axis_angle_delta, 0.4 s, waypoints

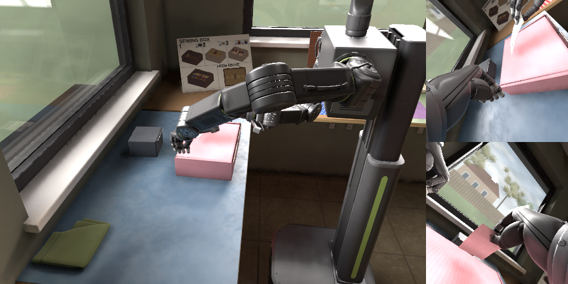R 483 -5 176, 85 0 -53, 53 0 85, 0, tips 13 33 104, 18 40 104, 3 42 102, -10 42 101, -23 41 91. L 549 192 147, 5 -7 -100, -50 86 -9, 0, tips 11 -56 95, 17 -34 102, 3 -39 102, -10 -42 102, -23 -44 91. Base. Camera 295 1093 753, 15 -84 -52, -98 -17 -1

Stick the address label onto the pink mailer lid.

right position: 0.3 -0.1 -0.7; rotation: 0.82 -0.13 -0.56 2.0; thumb: 0.5 1.4 -0.6; index: -0.2 -1.2 -0.6; middle: 0.1 -0.5 -0.2; little: -0.1 0.1 0.0
left position: 0.0 -0.1 -0.1; gripper: 0.1; thumb: 0.6 -1.4 -1.0; index: -0.2 1.2 -0.7; middle: 0.1 0.3 -0.2; ring: 0.0 0.0 0.0; little: 0.0 0.0 0.0
base: 0.0 0.0 0.0
